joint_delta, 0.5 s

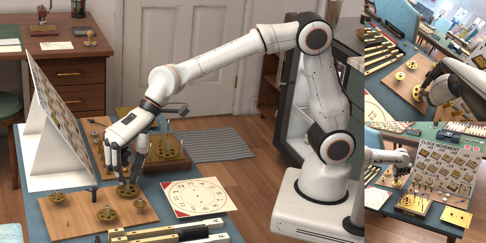R joints -25 14 102 29 41 -59, 572 367 56, -8 13 -99, 65 76 5, 0, tips 21 50 176, 23 79 178, 9 61 101, -14 57 90, -30 56 81. Torso joints 345. Base. Camera 70 1614 913, 25 -86 -45, -95 -31 7

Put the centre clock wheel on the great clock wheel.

R500496495489509508500t501508497i501492497m500500492r500501492l500502495 B500500500
